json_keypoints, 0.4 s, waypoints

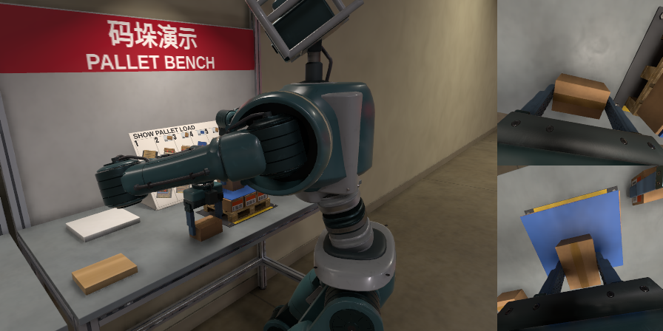R 357 -235 107, 0 0 -100, 41 91 0, 54. L 345 -24 29, 0 0 -100, -37 -93 0, 90. Base. Camera -110 750 444, 36 -90 -26, -93 -36 -4
{"right": {"points": [357.3, -234.9, 226.6, 342.3, -268.7, 106.5, 372.5, -201.0, 106.6]}, "left": {"points": [345.4, -24.3, 149.1, 324.6, -75.1, 29.1, 365.6, 26.8, 29.1]}, "base": [0.0, 0.0, 0.000]}

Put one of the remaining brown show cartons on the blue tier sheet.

{"right": {"points": [357.2, -234.9, 226.5, 339.3, -275.6, 106.4, 375.5, -194.1, 106.5]}, "left": {"points": [345.2, -24.2, 149.6, 326.7, -69.5, 29.6, 363.3, 21.2, 29.6]}}
